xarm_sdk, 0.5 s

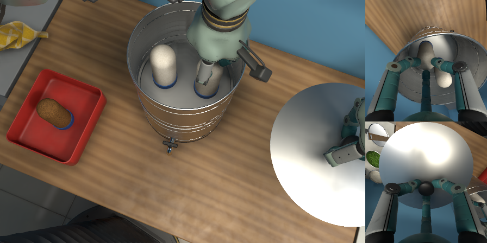R 561 -232 364, 0 0 -100, 0 100 0, 22, tips 0 -20 146, 17 12 146, -14 9 146. L 603 11 278, 0 1 -100, -98 -18 0, 24, tips 0 20 146, 17 -10 145, -18 -10 145. Camera 368 -74 797, 21 13 -97, 54 -84 1
right.set_servo_cartesian([560.9, -232.1, 364.4, 179.9, -0.2, -180.0])
right.set_gripper_position(130)
right.move_thumb(0.0, -19.8, 145.8)
right.move_index(17.2, 11.5, 145.7)
right.move_middle(-13.6, 8.8, 145.9)
left.set_servo_cartesian([603.1, 10.7, 278.4, 180.0, 0.4, -79.8])
left.set_gripper_position(146)
left.move_thumb(0.0, 20.2, 145.7)
left.move_index(17.3, -10.4, 145.5)
left.move_middle(-17.6, -10.0, 145.4)

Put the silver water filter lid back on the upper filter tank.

right.set_servo_cartesian([560.4, -231.9, 365.4, 180.0, -0.1, -180.0])
right.set_gripper_position(44)
right.move_thumb(-2.0, 0.2, 134.8)
right.move_index(-8.8, -3.4, 128.7)
right.move_middle(12.4, -4.2, 128.8)
left.set_servo_cartesian([603.3, 11.6, 292.8, 180.0, 0.1, -59.6])
left.set_gripper_position(227)
left.move_thumb(0.0, 27.2, 146.7)
left.move_index(22.8, -13.7, 146.9)
left.move_middle(-23.6, -13.0, 146.4)
